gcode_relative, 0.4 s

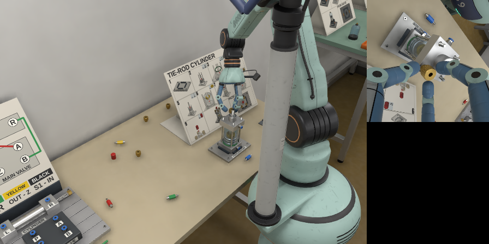R 327 -40 165, -39 28 -88, -25 89 39, 27, tips 0 -21 146, 18 11 146, -19 11 147. Base. Camera -421 741 916, 64 -47 -61, -60 -80 0

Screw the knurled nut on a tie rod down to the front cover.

G91 G1 X-0.7 Y0.8 Z-2.1 A9.4 B-10.7 C25.8 S17.4
M100 (thumb) 0.0 3.2 -0.2
M100 (index) -4.3 -2.4 -0.2
M100 (middle) 4.8 -3.6 0.0
